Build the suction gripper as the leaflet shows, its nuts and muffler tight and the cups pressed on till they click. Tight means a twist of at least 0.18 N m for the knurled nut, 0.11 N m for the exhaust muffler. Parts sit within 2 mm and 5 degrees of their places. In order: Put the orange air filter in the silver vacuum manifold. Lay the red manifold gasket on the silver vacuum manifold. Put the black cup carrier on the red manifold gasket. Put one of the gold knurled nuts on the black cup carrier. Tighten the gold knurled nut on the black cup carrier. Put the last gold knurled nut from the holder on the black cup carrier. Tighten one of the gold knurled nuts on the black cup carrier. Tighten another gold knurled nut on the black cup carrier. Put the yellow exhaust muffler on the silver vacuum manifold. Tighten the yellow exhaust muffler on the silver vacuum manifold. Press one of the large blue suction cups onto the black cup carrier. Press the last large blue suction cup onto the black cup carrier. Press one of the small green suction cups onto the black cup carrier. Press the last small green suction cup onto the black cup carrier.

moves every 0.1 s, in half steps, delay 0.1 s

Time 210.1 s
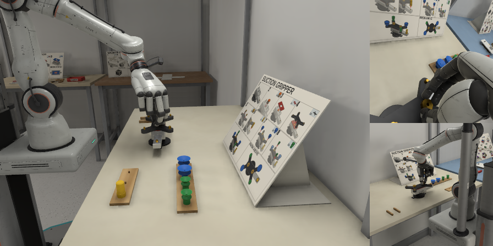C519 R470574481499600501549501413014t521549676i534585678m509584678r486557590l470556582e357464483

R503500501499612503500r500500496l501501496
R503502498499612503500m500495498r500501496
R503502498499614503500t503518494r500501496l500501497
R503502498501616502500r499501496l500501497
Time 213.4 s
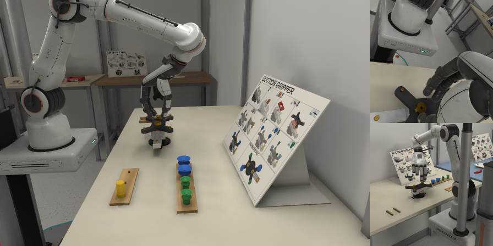C519 R470567480501600500415501553035t521539677i534595678m508595678r486557594l469556584e403473480

Rt500460502i493540502m499470456
Rt500455498i491539498m500474443
Rt501467495i492529494m501489455
Ri494515496m501500474
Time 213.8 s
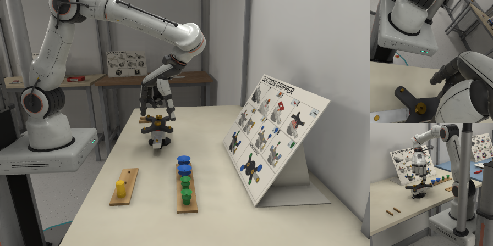C519 R470567480501600500415501553089t521491677i524642679m508561618r486557594l469556584e403473480

Rm501501488
hold
R497500499500496500500t500505501i500497501
R497502499500480500500i500495502m500500499
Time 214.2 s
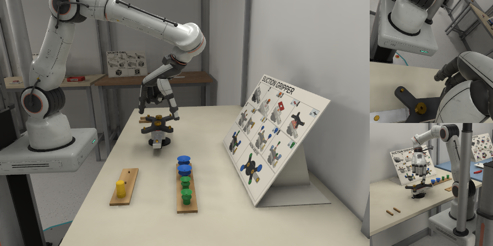C519 R470567480501600500415501552099t522485675i521648676m509562606r486557594l469556584e403473480

R497504499501462502500t500507501i500493501
R496506501501448504500t500507501i500490501
R497508499501438504500t500508500
R498508501499434506500t500512500i500490500
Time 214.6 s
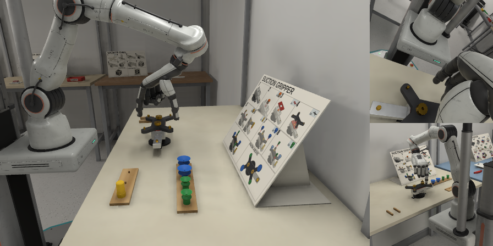C519 R470568480499600501403499523084t522494677i521637678m509562606r486557594l469556584e406474482

R497508502499434506500t500511500i500489500
R497510502497434507500t500512500i500489500
R496508501496434505500t500512500i500489500
R496508501496434505500t500511500i500489500
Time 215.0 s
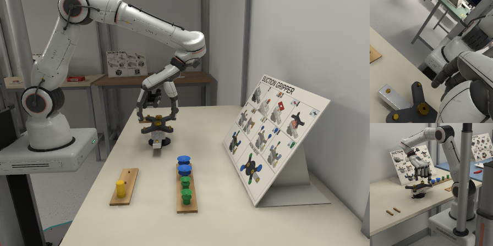C519 R470571480495600499406495467061t522510677i521623678m509562606r486557594l469556584e406475489

R496508501496436505500t500510500i500489498
R496508501495436503500t500509495i500488490
R496506501497438502500t500509489i501488482
R494504502497448502500t500509484i502489481
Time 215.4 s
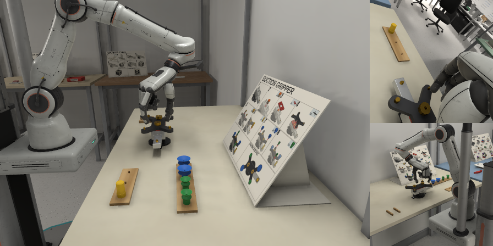C519 R469573480493600495429491430042t522522674i522608672m509562606r486557594l469556584e401473492

R496504501496462501500t500504490i502490488
R498502501497480499500t501504490i501497496
Rt502508492i501497499
Rt501506494i500497500
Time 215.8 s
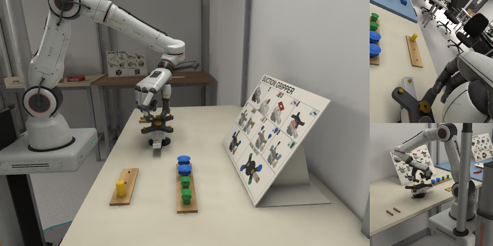C519 R469573480494599491448489415029t523530659i524598657m509562606r486557594l469556584e395470493

hold
Rt500501499
hold
Rt501502500
R498504497i500499500
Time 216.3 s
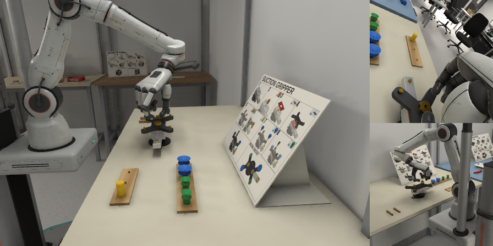C519 R469573480494599491448489415022t523535654i524595657m509562606r486557594l469556584e395470494

R498510497t501504500i501496499m500500498r500500498l501500498
R499520498t500501500i500499500m500500499r500499500l501500500
R499530498t500502500i500501500m500500501r500499500
R499530498m500500501r500500501
